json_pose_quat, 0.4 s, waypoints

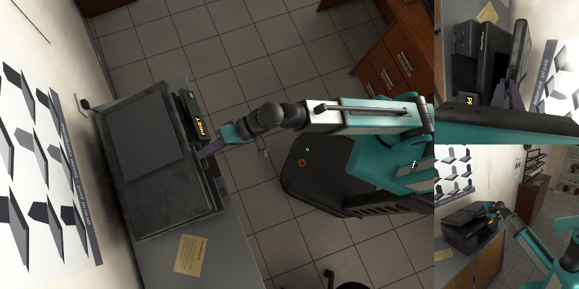R 668 455 347, 54 55 -64, 45 46 77, 12. Camera 533 646 1371, 10 -23 -97, -91 -42 0
{"arm": {"position": [0.668, 0.455, 0.347], "rotation": [0.161, 0.344, 0.838, 0.392], "gripper": 0.012}}

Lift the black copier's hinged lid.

{"arm": {"position": [0.705, 0.494, 0.437], "rotation": [0.162, 0.346, 0.837, 0.391], "gripper": 0.009}}
